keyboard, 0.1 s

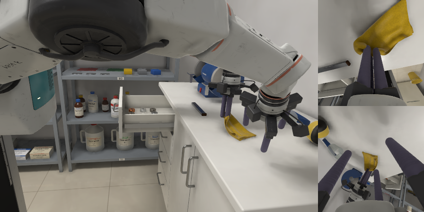R 320 264 552, 26 83 49, -23 55 -80, 95. L 277 297 759, 2 100 -1, 7 -1 -100, 9. Camera 522, 2 34 94, 100 -5 0

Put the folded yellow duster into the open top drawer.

L> r5 s1 x5
